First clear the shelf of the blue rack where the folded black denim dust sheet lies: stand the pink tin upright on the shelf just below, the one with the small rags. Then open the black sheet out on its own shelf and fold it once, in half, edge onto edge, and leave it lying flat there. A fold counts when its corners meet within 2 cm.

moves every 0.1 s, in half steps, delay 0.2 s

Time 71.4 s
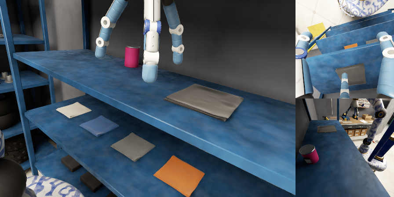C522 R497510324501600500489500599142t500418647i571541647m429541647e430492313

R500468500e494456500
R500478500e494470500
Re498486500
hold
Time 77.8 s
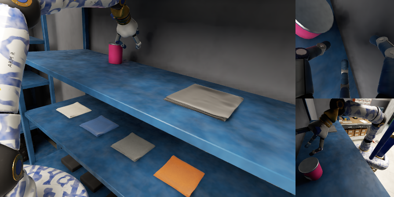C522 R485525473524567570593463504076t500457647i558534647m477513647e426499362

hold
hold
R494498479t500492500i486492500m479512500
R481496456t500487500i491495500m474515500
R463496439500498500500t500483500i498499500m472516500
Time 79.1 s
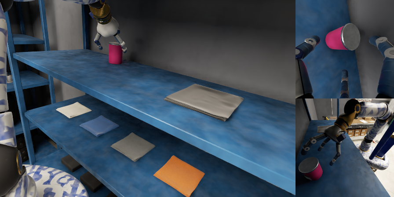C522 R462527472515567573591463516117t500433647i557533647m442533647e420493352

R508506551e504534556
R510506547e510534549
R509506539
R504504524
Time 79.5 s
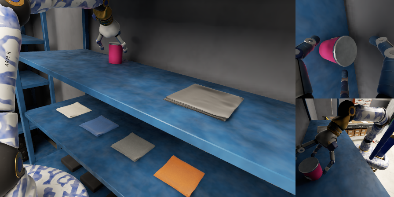C522 R463528482514568572591463517117t500433647i557533647m442533647e421501364

R501500508
hold
hold
Rt500512500m509495500
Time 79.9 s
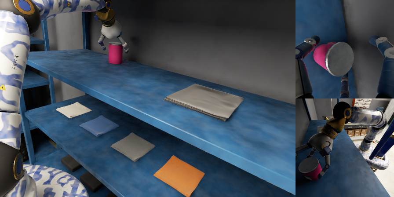C522 R464529485514567573591463516117t500433647i557533647m442533647e422503367

Rt500523500m521488501
Rt500521500m520488501
Rm517490501
Rt500509498m516491499
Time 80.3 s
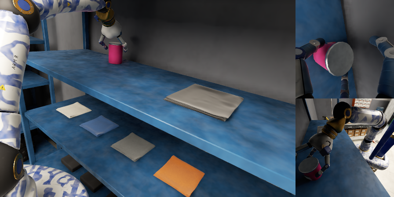C522 R464529486514567573591463516093t500452647i557533647m458524647e422503367

Rt500514496m517489498
Rt500518495
Rt500522493
Rt500523494
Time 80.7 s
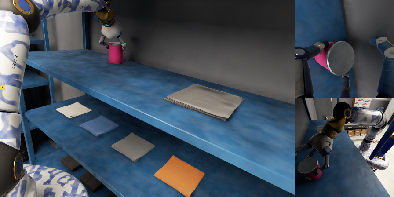C522 R464529486514567573591463516088t500455646i557533647m464526649e422503367

Rt500523495
Rt500520498
hold
hold
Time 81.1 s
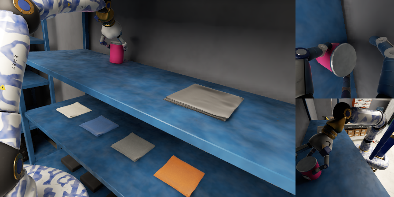C522 R464529486514567573591463516087t500462645i557533647m461531649e422503367

hold
hold
R500496496
hold
hold
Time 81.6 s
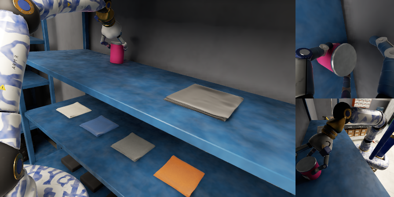C522 R464529486514567573591463516087t500462647i557533647m461531649e422503367

hold
R498482494
R497470490
R497474490
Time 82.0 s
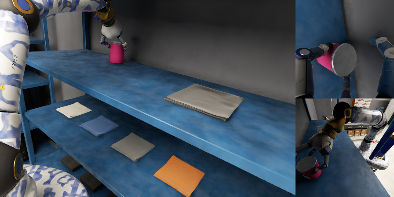C522 R464528485514567573591463517087t500463647i557533647m461531649e422502366

R498488496
hold
hold
hold
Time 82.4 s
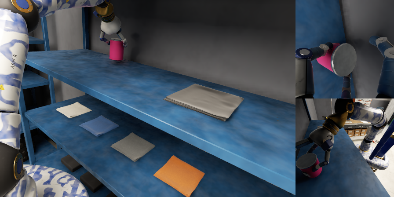C522 R463525484514567573591463516087t500463647i557533647m461531649e422502366

hold
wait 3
R500498478
R500498454500502500500
R498494426e490452423
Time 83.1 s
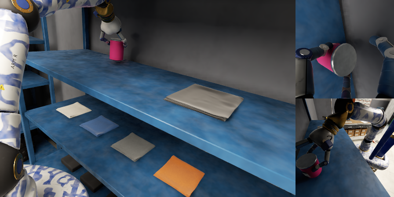C522 R463525484514567573591463516087t500463647i557533647m461531649e422502366

R499494412500504500500e500446404
R499496406e500450398
R500496404498504502500e508458398
R498498404498504502500
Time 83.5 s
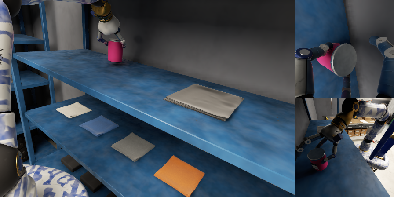C522 R463524468516566573591462514087t500463647i557533647m461531649e421490345

R499498408498504502500
R500500426496504502500
R502502448
R502500474
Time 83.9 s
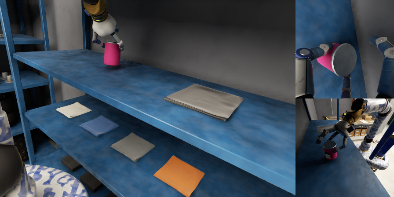C522 R463523449517566573592463512087t500463647i557533647m461531649e433484323

hold
hold
hold
hold
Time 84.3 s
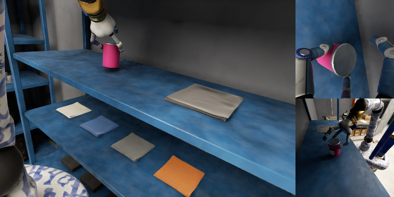C522 R463524444518567572592463512087t500463647i557533647m461531649e441484318

R500498500e506502500
R500500502e508502503
R504500504e504500504
R504502506500500502500e501500508
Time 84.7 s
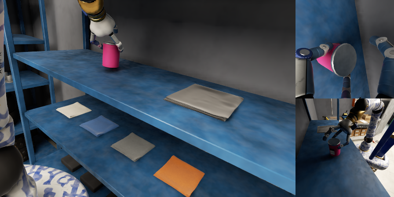C522 R463524444518567572592463512087t500463647i557533647m461531649e441484318

R503504508498500502500e501502512
R505506508
R505506510498500502500
R503504512e499500516
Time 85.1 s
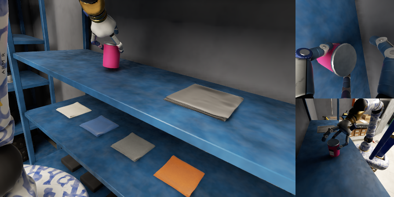C522 R464524446517568572592464512087t500463647i557533647m461531649e442485321

R503504514e493500517
R503500512e491500515
R501498512e493502515
R501496510500500498500e491500513
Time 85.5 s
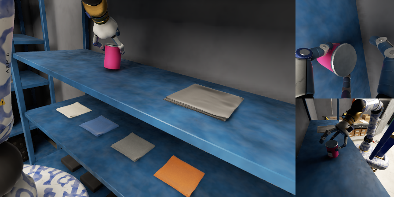C522 R465525449516568571593465512087t500463647i557533647m461531649e441485324

R499496510e489500511
R499492508e489500509
R500490506502500498500e491500507
R500490504e492500503
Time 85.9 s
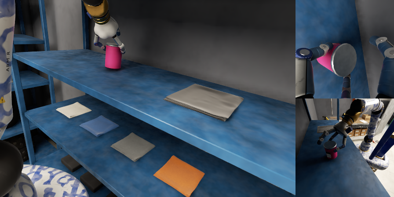C522 R465525451517568571593464512087t500463647i557533647m461531649e440485327

R500494502e494500504
R500496502500500498500
R500496500
hold
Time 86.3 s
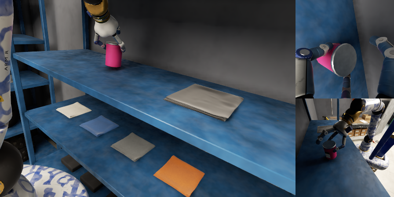C522 R465523452517567572592463512087t500463647i557533647m461531649e438485327

hold
hold
R492498471
R482498442
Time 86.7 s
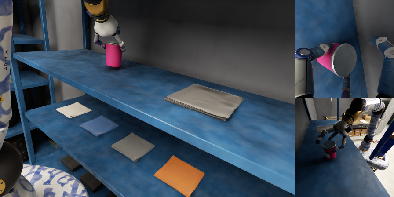C522 R465523452518567572592463512087t500463647i557533647m461531649e438485327

R473496414500498500500
R470498399
R468500393498498500500
R466500391498496500500e426516414
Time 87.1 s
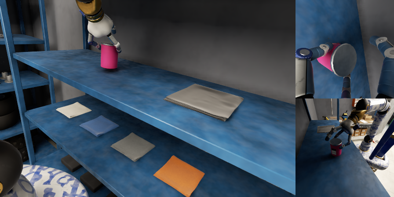C522 R460523436517566573592463513087t500463647i557533647m461531649e423484314

R466500391e437524411
R466500391
R466500391498498500500
R466500391
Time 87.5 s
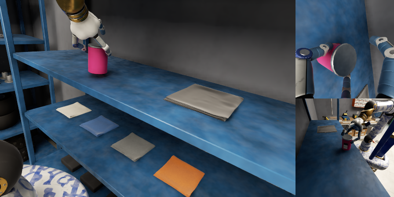C522 R453523413516566573592462514087t500463647i557533647m461531649e408489295

R468500391496496502500
R468500393496496502500
R468500393
R468500395496498500500
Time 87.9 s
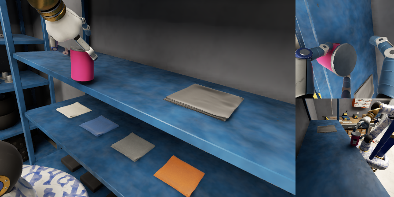C522 R447524391514566574591462516087t500463647i557534647m461531649e397500277

R473500412
R481500436498498502500
R491500465
hold
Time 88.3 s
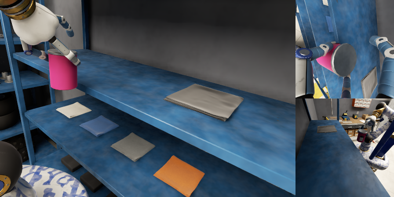C522 R441524372513566574591462517087t500463647i557534647m461531649e390513265

R500500498496500500500
hold
hold
R500502500
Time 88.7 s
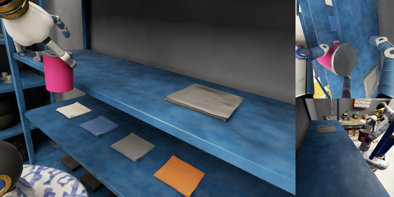C522 R441524371513567573591463518087t500463647i557534647m461531649e390513264

R500508500e504510496
R500516500e504520496
R500524498e502528498
R500530500e500532500
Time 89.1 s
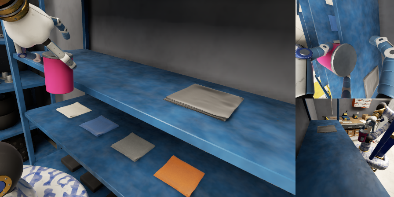C522 R441527371513567573591463518087t500463647i557534647m461531649e390515264

R500538500e500540500
R500546500e500546500
R500550500e498548498
R500554498e498548498
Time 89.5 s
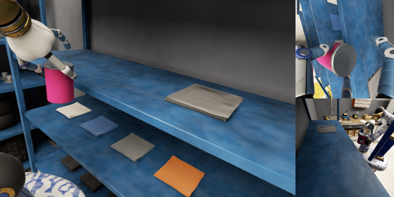C522 R441533371513567573591463518087t500463647i557534647m461531649e390521264

R500548498e498546498
R500540500e500542500
R500538500e500540500
R502540500e500542500
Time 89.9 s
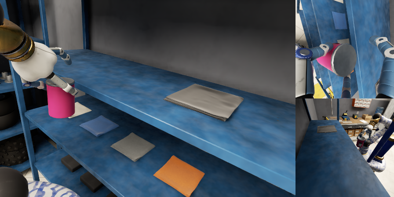C522 R441545371513567573591463518087t500463647i557534647m461531649e390533263

R500542498e500544500
R500540500e500544500
R500540500e500544500
R500544500e500544500
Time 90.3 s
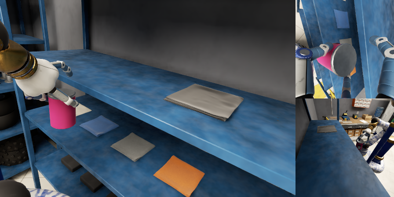C522 R441555371513567573591463518087t500463647i557534647m461531649e390542263

R500542498e498544500
R500538498e498542500
R500538500e500542500
R500542500e500542500
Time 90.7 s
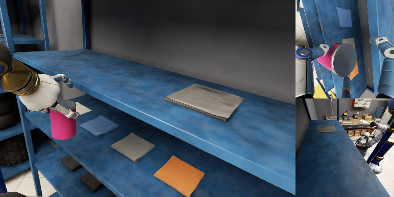C522 R441563371513567573591463518087t500463647i557534647m461531649e390549263

R500542500e500542500
R500538500e500542500
R500540500e500544500
R500544500e500546500
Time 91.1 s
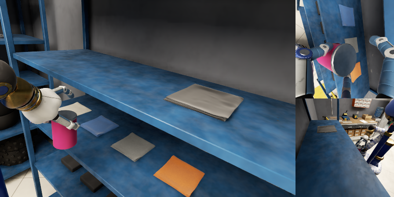C522 R441572371513567573591463518087t500463647i557534647m461531649e390558263

R500546498e498546500
R500540498e500544500
R500542500e500544500
R500544500e500544500
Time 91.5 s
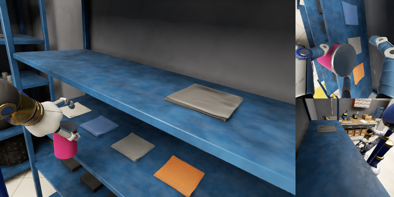C522 R441582371513567573591463518087t500463647i557534647m461531649e390570263

R500544500e500544500
R500540498e500544500
R500542500e500544500
R500544500e500544500
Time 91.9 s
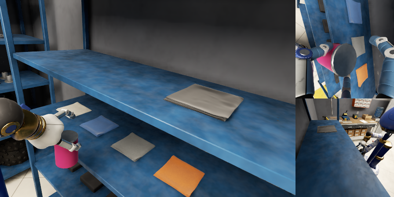C522 R441592371513567573591463518087t500463647i557534647m461531649e390579263

R500544500e500544500
R500542498e500544500
R500540498e500542500
R500538500e500542502
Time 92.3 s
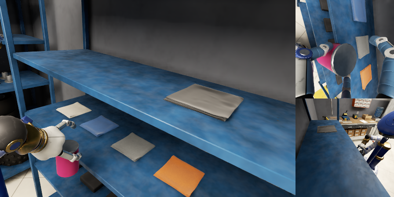C522 R441601371513567573591463518087t500463647i557534647m461531649e390589263

R500530500e502540504
R500524500e502534504
R500516500e500520502
R500508500
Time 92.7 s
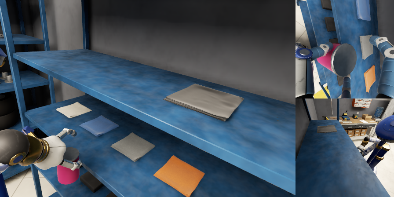C522 R441607371513567573591463518087t500463647i557534647m461531649e390595264

hold
hold
hold
R506500527
R511502559
